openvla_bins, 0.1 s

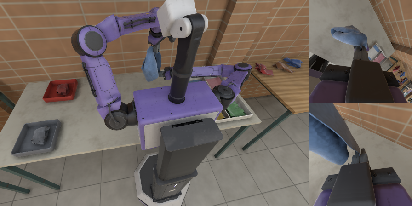R 21 -215 1054, -82 -7 57, 47 -66 58, 6. L 12 -314 837, -1 32 95, 65 -71 25, 3. Base. Camera 1667, 3 -65 -76

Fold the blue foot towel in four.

132 125 125 128 130 124 20 126 129 127 128 129 129 0 128 128 128
